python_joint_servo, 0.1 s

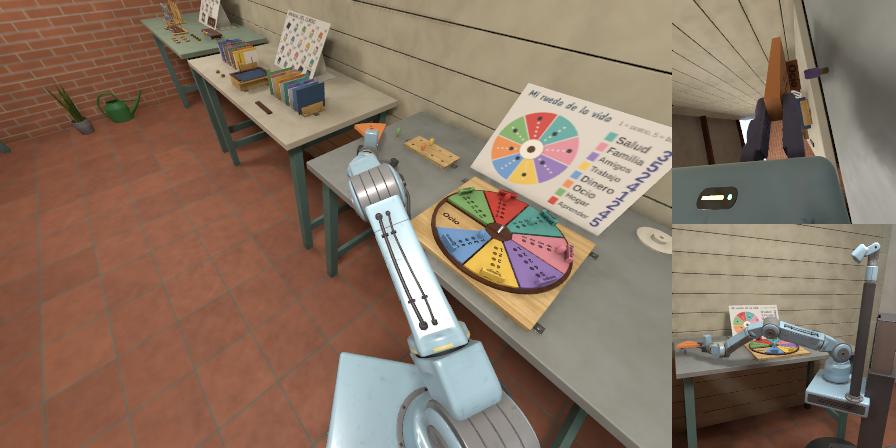R joints -30 68 -22 63 58 -40 -99, 875 199 923, 99 -12 -6, -6 -1 -100, 14. Torso joints 464. Base. Camera 16 197 1448, 64 11 -76, 16 -99 0
arm.servo_j([-0.516, 1.180, -0.380, 1.094, 1.014, -0.700, -1.728])
arm.gripper.move(0.014)
torso.move(0.464)
base.move(0.000, 0.000, 0.000)

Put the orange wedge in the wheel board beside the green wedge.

arm.servo_j([-0.515, 1.209, -0.382, 1.080, 1.032, -0.717, -1.721])
arm.gripper.move(0.000)
